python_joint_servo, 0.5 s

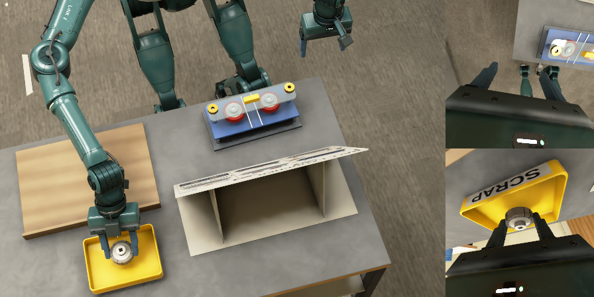R joints 88 41 -101 51 -99 52 33, 693 -424 52, 49 -15 -86, 29 96 0, 54. L joints 101 46 -86 101 -80 100 -136, 453 202 192, -1 0 -100, -22 -98 0, 88. Torso joints 305. Base. Camera 1282 -344 1533, -44 14 -88, 38 92 -4
right.servo_j([1.530, 0.720, -1.771, 0.882, -1.735, 0.899, 0.572])
right.gripper.move(0.054)
left.servo_j([1.763, 0.802, -1.503, 1.771, -1.390, 1.745, -2.369])
left.gripper.move(0.088)
torso.move(0.305)
base.move(0.000, 0.000, 0.000)

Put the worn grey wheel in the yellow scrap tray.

right.servo_j([1.472, 0.703, -1.772, 0.849, -1.741, 0.844, 0.573])
right.gripper.move(0.068)
